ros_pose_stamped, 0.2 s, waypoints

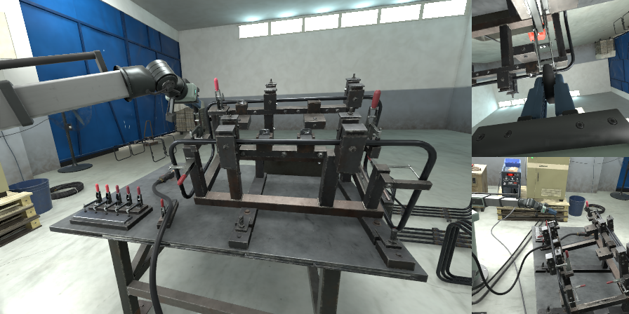R 341 -941 483, 67 -67 -33, 71 71 0, 17. Camera -420 -646 482, 83 -50 -25, -53 -85 -3
pose: {position: {x: 0.3408, y: -0.9414, z: 0.4835}, orientation: {x: 0.312, y: 0.755, z: -0.221, w: 0.533}}
gripper: {position: 0.0172}

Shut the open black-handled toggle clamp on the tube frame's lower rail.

pose: {position: {x: 0.3396, y: -0.9395, z: 0.4815}, orientation: {x: 0.313, y: 0.754, z: -0.221, w: 0.533}}
gripper: {position: 0.0000}
